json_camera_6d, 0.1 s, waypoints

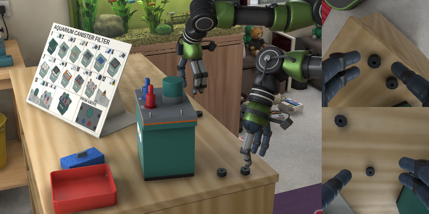R 91 -65 1458, 3 95 32, 47 27 -84, 62, tips 0 -41 146, 12 39 146, -12 39 147. L 236 122 1217, 1 88 48, -57 40 -71, 40, tips 0 30 146, 12 -28 146, -12 -28 147. Base. Camera 672, -2 -92 -40
{"right": {"position": [0.091, -0.065, 1.458], "rotation": [0.883, -0.176, 0.436, 0.469, 0.267, -0.842], "gripper": 0.062, "thumb": [0.000, -0.041, 0.146], "index": [0.012, 0.039, 0.146], "middle": [-0.012, 0.039, 0.147]}, "left": {"position": [0.236, 0.122, 1.217], "rotation": [0.818, 0.269, -0.508, -0.574, 0.402, -0.713], "gripper": 0.040, "thumb": [0.000, 0.030, 0.146], "index": [0.012, -0.028, 0.146], "middle": [-0.012, -0.028, 0.147]}, "base": [0.000, 0.000, 0.000]}

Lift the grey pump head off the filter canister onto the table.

{"right": {"position": [0.078, -0.095, 1.391], "rotation": [0.878, -0.179, 0.444, 0.477, 0.256, -0.841], "gripper": 0.063, "thumb": [0.000, -0.040, 0.146], "index": [0.012, 0.039, 0.146], "middle": [-0.012, 0.039, 0.147]}, "left": {"position": [0.246, 0.111, 1.201], "rotation": [0.742, 0.301, -0.600, -0.671, 0.344, -0.657], "gripper": 0.041, "thumb": [0.000, 0.030, 0.146], "index": [0.012, -0.028, 0.146], "middle": [-0.012, -0.027, 0.146]}, "base": [0.000, 0.000, 0.000]}
